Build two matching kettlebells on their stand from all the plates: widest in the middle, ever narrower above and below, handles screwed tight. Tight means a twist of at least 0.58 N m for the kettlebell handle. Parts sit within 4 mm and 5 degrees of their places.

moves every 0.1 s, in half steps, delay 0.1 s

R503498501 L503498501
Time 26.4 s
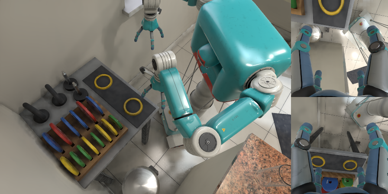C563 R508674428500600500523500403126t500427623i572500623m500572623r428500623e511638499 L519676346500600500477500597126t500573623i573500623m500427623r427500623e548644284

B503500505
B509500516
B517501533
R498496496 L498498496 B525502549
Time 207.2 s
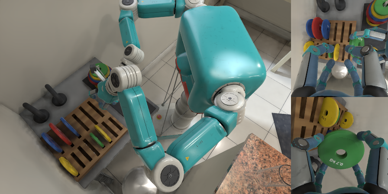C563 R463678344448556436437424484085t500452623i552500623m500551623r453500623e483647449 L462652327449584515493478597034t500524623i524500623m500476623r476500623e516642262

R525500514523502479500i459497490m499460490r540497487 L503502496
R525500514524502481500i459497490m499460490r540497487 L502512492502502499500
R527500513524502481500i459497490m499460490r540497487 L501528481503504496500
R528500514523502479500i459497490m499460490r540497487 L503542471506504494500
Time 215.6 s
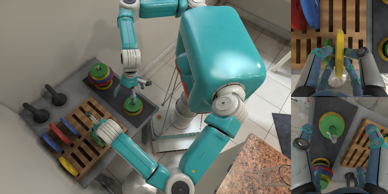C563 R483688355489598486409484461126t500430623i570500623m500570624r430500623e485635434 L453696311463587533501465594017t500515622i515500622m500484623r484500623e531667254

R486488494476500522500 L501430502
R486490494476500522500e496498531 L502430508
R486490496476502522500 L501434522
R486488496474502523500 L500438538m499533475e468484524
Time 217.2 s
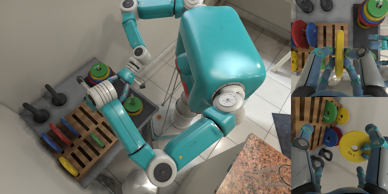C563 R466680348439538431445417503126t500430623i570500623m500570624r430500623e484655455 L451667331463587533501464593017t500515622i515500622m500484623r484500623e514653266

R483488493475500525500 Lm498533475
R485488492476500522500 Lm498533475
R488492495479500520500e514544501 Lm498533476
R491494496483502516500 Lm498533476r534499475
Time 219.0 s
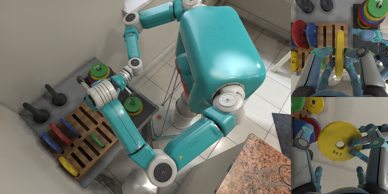C563 R455674340432503426467409527126t500430623i570500623m500570624r430500623e488670451 L451667331463587533501464593017t500515622i515500622m500485623r484500623e514653266

R481498478 Lt499480488i468499473m497533475r534499475
R486496482e499490480 Lt499480488i468499473m497533475r534499475
R489496488 Lt499480488i468499473m497533475r534499475
Lt499480488i468499473m497533475r534499475
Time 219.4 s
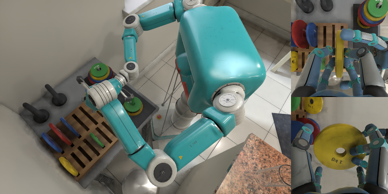C563 R450675335432503426467409527126t500430623i570500623m500570624r430500623e488669446 L451667331463587533501464593017t500515622i515500622m500485623r484500623e514653266

Lt499480488i468499473m497533475r534499475
Lt499480488i468499473m497533475r534499475
Lt499480488i468499473m497533475r534499475
R503496501 Lt499480488i468499473m497533475r534499475
Lt499480488i468499473m497533475r534499475
Rt500504500i497500500m500497500r504500500 Lt499480488i468499473m497533475r534499475
Rt500505500i496500500m500496500r505500500 Lt499480488i468499473m497533475r534499475
Ri496500500m500496500 Lt499480488i468499473m497533475r534499475
Rt500503500i496500500m500496500r504500500 Lt499480488i468499473m497533475r534499475
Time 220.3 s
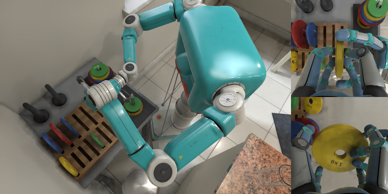C563 R450675334432503426467409527119t500434624i567500624m500566624r434500624e488669445 L451667331463587533501464593017t500515622i515500622m500485623r484500623e515653266

Rt500503500i496500500m500496500r504500500 Lt499480488i468499473m497533475r534499475
Rr504500500 Lt499480488i468499473m497533475r534499475
Rt500502500i497500500m500497500r504500500 Lt499480488i468499473m497533475r534499475
Rt500503500i496500500m500497500r504500500 Lt499480488i468499473m497533475r534499475
Ri501500500r504500500 Lt499480488i468499473m497533475r534499475
Rt500503500m500502500r499500500 Lt499480488i468499473m497533475r534499475
Rt500503500i493500501m500494501r506500501 Lt499480488i468499473m497533475r534499475
Rt500514501i475500501m500476501r524500500 Lt499480488i468499473m497533475r534499475
Rt500526500i459500497m500460497r540500496 Lt499480488i468499473m497533475r534499475
Rt500530499i455500495m500456494r544500493 Lt499480488i468499473m497533475r534499475
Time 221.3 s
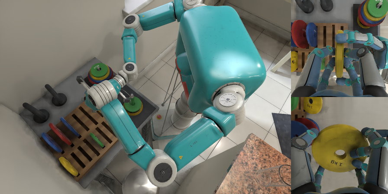C563 R450675334432503426467409527105t500441624i561500624m500559624r442500624e488669445 L451667331463587533501464593017t500515622i515500622m500485623r484500623e515653266

Rt500529498 Lt499480488i468499472m497533475r534499474
Lt499480488i468499472m497533475r534499474
Lt499480488i468499472m497533475r534499474
Lt499480488i468499472m497533475r534499475
Lt499480488i468499472m497533475r534499475
Lt499480488i468499473m497533475r534499475
Lt499480488i468499473m497533475r534499475
Lt499480488i468499472m497533475r534499474
Lt499480488i468499472m496533475r534499474
L503496501t500490495i481499489m498519490r519499490
Lt500500501i499500500m500501500r501500500
Lt500501500i502500500m500499500r499500500
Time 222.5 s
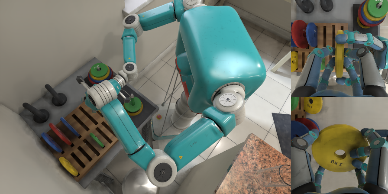C563 R449675334432503426467409526103t500442624i560500624m500559624r443500624e488669445 L451667331463586534501464593018t500515622i515500622m500484623r484500623e514653266

R504492500 Lt500502500i503500500m500498500r497500500
Lt500502499m500499499
hold
Lm500500499
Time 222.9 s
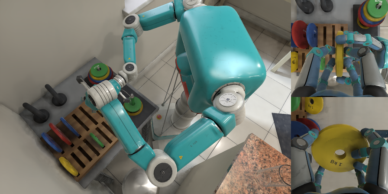C563 R450676334433504426466410526103t500441624i560500624m500558624r443500624e488669445 L451666331462586534501464593024t500519622i518500623m500481623r480500624e515653266

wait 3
L506494499t500500499
L509486495
Ri456499494m499458494r543499492 L511476492
Ri456499494m499458494r543499492 L515468490
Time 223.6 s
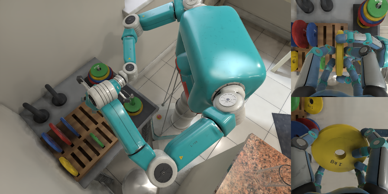C563 R450675334433503426467409526103t500441624i560500624m500558624r443500624e488669445 L451666330463586534501464593025t500519621i518500623m500481623r480500623e515653265

Ri456499494m499458494r543499492 L517464489t500499501
Ri456498495m499458494r543499493 L518462486i501500500m500499500r499500500
Ri456498495m499458494r543498493 L519458485t500503501i505500500m500495500r496500500
Ri456498494m499458494r543498492 L521454484t500504501
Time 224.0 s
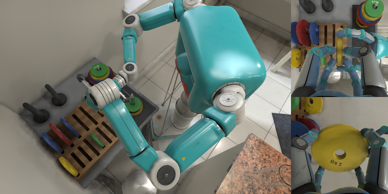C563 R450675334433503426467409526103t500441624i560500624m500558624r443500624e488669445 L454659328462586534501464593025t500519622i518500623m500481623r480500623e516649263

R505492502i456498494m499458494r543498492 L520458487t500504501
R506492503504500498500i456498494m499458494r543498492 L517468489t500503501
R510494506508500494500i456498494m499458494r543498492 L511480494i502500500
R514492509510500490500i456498495m499458495r543498493 L506490499t500501500
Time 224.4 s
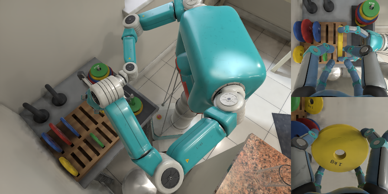C563 R450675334432505426466409525103t500441624i560500624m500558624r443500624e488668445 L458651324462586534501464593033t500523623i523500623m500476623r476500623e517645261

R519492510516500487500i456498494m499458494r543498492
R521492514520500482500i456498494m499458494r543498492
R522492515523498479500i456498494m499458494r543498492
R523494517523498479500i456498494m499458494r543498492e487434505
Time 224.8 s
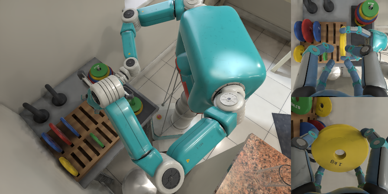C563 R453676337434520428457411515103t500441624i560500624m500558624r443500624e485660446 L458650324463586534501464593035t500524623i524500623m500476623r476500623e517644261

R525494516524500481500i456497495m498458495r543497493
R525494516524500481500i456497494m498458494r543497492
R524492515521500480500i456497494m498458494r543497492
R525496516523500479500i456497494m498458494r543497492
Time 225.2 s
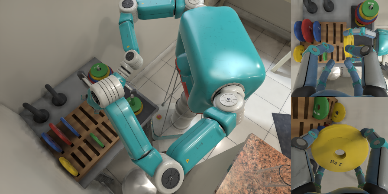C563 R458676340439543433443418499103t500441624i560500624m500558624r443500624e483646447 L458650324463586534501464593035t500524623i524500623m500476623r476500623e517645261

R525496516524500481500i456497494m498458494r543497492 L500500500
R526496515524500481500i456497494m498458494r543497492e502452492 L494506497
R526498515523500479500i456497494m498458494r543497492 L484518491499500503500
R528498514523500479500i456497494m498458494r543497492 L470530487500500504500
